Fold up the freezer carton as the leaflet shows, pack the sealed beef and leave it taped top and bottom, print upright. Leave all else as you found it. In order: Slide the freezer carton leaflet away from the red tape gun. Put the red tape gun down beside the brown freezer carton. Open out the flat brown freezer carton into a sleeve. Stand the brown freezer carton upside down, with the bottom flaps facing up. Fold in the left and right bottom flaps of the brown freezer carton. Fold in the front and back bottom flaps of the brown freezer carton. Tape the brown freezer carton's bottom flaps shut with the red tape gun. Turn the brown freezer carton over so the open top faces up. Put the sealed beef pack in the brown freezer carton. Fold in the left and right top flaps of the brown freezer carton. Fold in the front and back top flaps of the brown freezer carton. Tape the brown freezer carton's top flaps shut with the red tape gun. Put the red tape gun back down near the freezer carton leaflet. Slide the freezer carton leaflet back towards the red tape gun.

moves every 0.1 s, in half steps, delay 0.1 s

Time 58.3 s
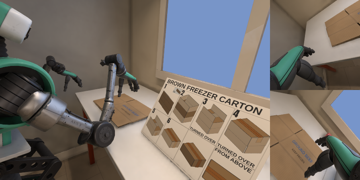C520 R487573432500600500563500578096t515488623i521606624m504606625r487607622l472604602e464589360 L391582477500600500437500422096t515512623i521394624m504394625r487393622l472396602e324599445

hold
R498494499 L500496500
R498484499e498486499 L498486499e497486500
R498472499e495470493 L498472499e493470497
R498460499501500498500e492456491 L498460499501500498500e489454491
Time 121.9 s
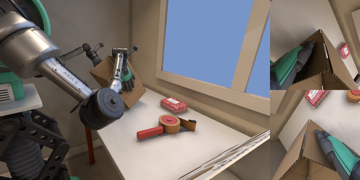C520 R480552450454535582549587491030t556604574i527644596m504655600r482645596l460623585e478544336 L458552477568534435497413451030t555396574i527356597m504346601r482355597l460377585e352543466

R522520499470492546500m500493508e520470545 L531522483462500538500m500505506r501504505
R520530500473494543500e518470540 L530532485463498536500
R513534499478494536500m500493507 L527536483468498530500m500506506
R508530501484496528500m500492508r500499501 L521534485475498522500i500501500m500507507
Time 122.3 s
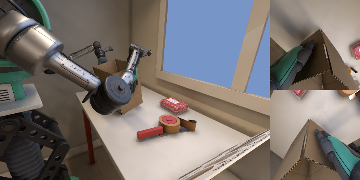C520 R486557448442538572524593471030t556604574i527644596m505654601r482646597l460623585e481539344 L462557475559537429525407472030t555396574i526357598m504346602r482355598l460377585e367540469

R500520504491496520500i500495505m500493507 L514526487484500513500i500501500r501504504
R493508506m500492508r500499501 Li500501499m501506505r501503503
R490502504i499495505r500498502 Li500501499
R490500504505500504500r500498502 Li500500498
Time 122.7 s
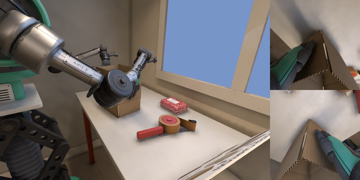C520 R487561447437538568515592464029t556604574i527643597m505653602r482645597l460623585e481537347 L464561475555538426534408478029t555396574i527357598m504347602r483356598l460377585e371539468

R490500504m499493508r500498502 Li500499497
Ri499496505m499493508 Li500498496m500504505r500503503
R498500495m499493507 L497498501493498495500i500498495r500503503
R514498478 L483498521i500497495m500505506
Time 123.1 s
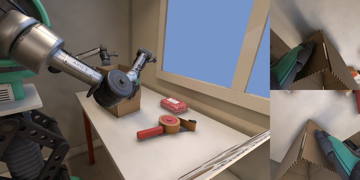C520 R487561447437538568516592464029t556604574i527643598m505653603r482644598l460623585e482537346 L464561474555538426534408478030t555396574i527356596m505346601r483355597l460377585e371539468

R529498462i499497503r500500501 L469496537i500498495m500506507
R537496453i500501498m499499501r500501499 L462496545i500501501m500503504r500499500
R529498462i500504496m500505495r500501498 L467496536i500502504m500497497r500498498e476486516
R515498480i500504496m500506494 Li500502504m500496495r500498498
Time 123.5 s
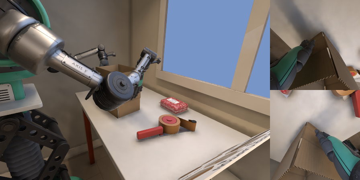C520 R493561440437535569514593465024t556604574i526640601m504647608r483643600l460623585e483538340 L458560482557535425532407481028t555396574i527355593m504351607r483356599l460377585e366537471

R504498495i500502497m501505495r500499500 Li500502503m500496495r500498497
Rr500503496 Lr499497496
L500500500
R500494500 L500496500
